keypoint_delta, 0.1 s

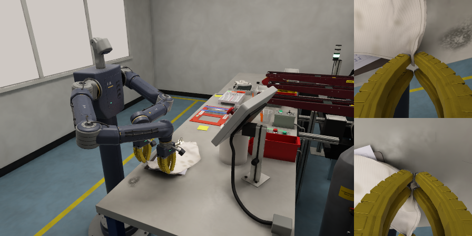R -66 734 1060, 3 100 -2, -60 0 -80, 2. L -203 733 1161, 2 100 -3, -58 -2 -81, 1. Camera 1661, -1 38 92, 100 3 0

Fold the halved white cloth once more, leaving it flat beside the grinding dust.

R492467502507500489511500497 L500467511505500495501500486
